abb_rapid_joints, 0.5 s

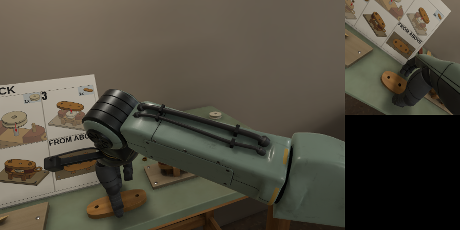R joints 3 23 78 -27 -75 48, 711 -107 28, 0 0 -100, 65 -76 0, 72, tips 19 11 149, 31 102 150, 8 102 150, -13 48 79. Torso joints 726. Base. Camera 416 231 378, 36 -86 -36, -93 -36 -6
MoveAbsJ [2.7,23.0,77.7,-27.2,-75.0,48.0], vmax, fine, tool0;
g_MoveTo 72.1;
Set_thumb [19.3,10.7,148.7];
Set_index [30.9,101.7,150.1];
Set_middle [8.5,102.0,150.0];
Set_ring [-13.3,48.1,79.4];
Set_torso [725.5];
Set_base [0.0,0.0,0.0];

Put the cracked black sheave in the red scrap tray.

MoveAbsJ [10.3,20.7,93.0,-22.6,-83.8,35.7], vmax, fine, tool0;
g_MoveTo 72.5;
Set_thumb [19.4,10.8,148.7];
Set_index [30.8,101.9,150.1];
Set_middle [8.5,102.2,150.0];
Set_ring [-13.3,48.4,79.8];
Set_base [-0.1,0.0,0.0];
